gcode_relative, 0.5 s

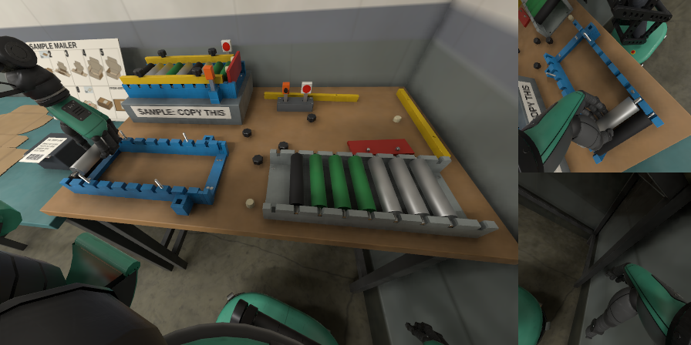R 225 -289 603, 0 0 -100, 100 0 0, 96, tips 15 -12 123, 21 106 124, 4 106 125, -13 107 122, -28 104 102. L 294 605 934, -11 46 -88, -22 85 47, 25, tips 14 -31 124, 20 -71 125, 4 -71 125, -13 -70 121, -28 -69 109. Base. Head 24 42. Camera 148 34 1251, 56 30 -77, 40 -91 -7

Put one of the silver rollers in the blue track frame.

T2 G91 G1 X-2.1 Y-1.3 Z-10.1 A0.0 B-1.2 C-1.0 S10.5
T2 M100 (thumb) 1.2 -0.2 0.8
T2 M100 (ring) -0.5 -0.9 0.8
